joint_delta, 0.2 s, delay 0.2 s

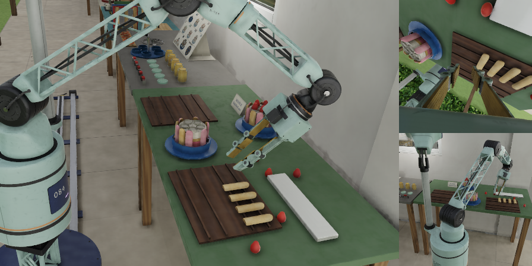R joints -5 50 74 -2 95 -38, 757 54 101, -62 -10 -78, 57 -74 -36, 41. Torso joints 15. Base. Camera 837 -995 743, -17 86 -47, 97 23 7

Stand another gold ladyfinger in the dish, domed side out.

R475547437424561587500 B500500500
